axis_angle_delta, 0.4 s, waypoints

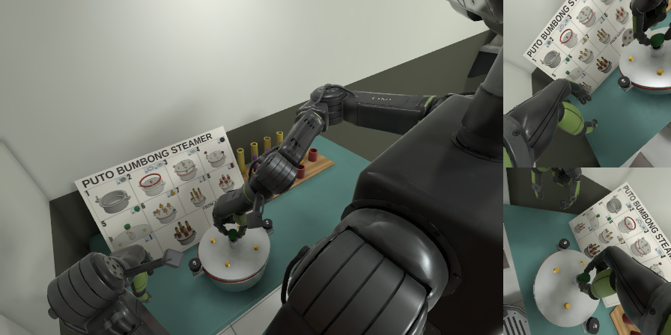R 353 156 961, 0 0 -100, 83 55 0, 9, tips 15 31 124, 15 65 125, 7 45 62, -10 43 56, -22 42 50. L 369 369 972, 0 0 -100, -93 36 0, 41, tips 15 -19 124, 23 -75 125, 6 -75 125, -10 -40 66, -22 -39 60. Base. Camera 11 356 1470, 61 -49 -62, -66 -75 -6

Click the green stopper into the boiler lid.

right position: 0.0 0.0 -0.6; gripper: 0.0; thumb: 0.1 0.8 -0.2; index: 0.2 -0.7 -0.2; middle: 0.0 -0.1 0.1; ring: 0.0 -0.1 0.0; little: 0.1 -0.1 0.1
left position: 0.0 -0.1 0.0; rotation: 1.00 -0.02 0.04 0.1; gripper: 4.1; thumb: 0.0 0.0 0.0; index: 0.0 0.1 0.0; middle: 0.0 0.0 0.0; ring: 0.0 0.0 -0.1; little: 0.0 0.0 0.0
base: 0.0 0.1 0.0
